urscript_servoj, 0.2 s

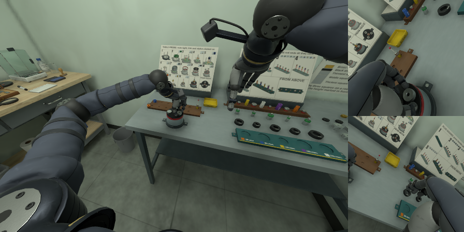R joints 119 18 -80 98 -97 97 -104, 495 6 270, 0 0 -100, 100 5 0, 96, tips 15 -12 123, 21 106 124, 4 106 125, -13 107 122, -28 104 102. L joints 84 54 -71 105 72 -71 30, 579 212 90, 0 0 -100, -93 36 0, 17, tips 15 -24 124, 15 -69 125, 7 -44 74, -10 -40 66, -21 -39 60. Torso joints 606. Camera 128 35 450, 71 33 -62, 42 -91 0
servoj([2.0700, 0.3178, -1.4014, 1.7020, -1.6896, 1.6845, -1.8157]) # right
rq_move(0) # right
set_thumb([0.015, -0.012, 0.123]) # right
set_index([0.021, 0.106, 0.124]) # right
set_middle([0.004, 0.106, 0.125]) # right
set_ring([-0.013, 0.107, 0.122]) # right
set_little([-0.028, 0.104, 0.102]) # right
servoj([1.4605, 0.9466, -1.2464, 1.8283, 1.2590, -1.2459, 0.5160]) # left
rq_move(209) # left
set_thumb([0.015, -0.024, 0.124]) # left
set_index([0.015, -0.069, 0.125]) # left
set_middle([0.007, -0.044, 0.074]) # left
set_ring([-0.010, -0.040, 0.066]) # left
set_little([-0.021, -0.039, 0.060]) # left
set_torso([0.606])

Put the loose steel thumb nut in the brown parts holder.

servoj([1.4607, 0.9457, -1.2465, 1.8286, 1.2586, -1.2467, 0.5166]) # left
rq_move(224) # left
set_thumb([0.015, -0.028, 0.124]) # left
set_index([0.015, -0.065, 0.125]) # left
set_middle([0.007, -0.044, 0.075]) # left
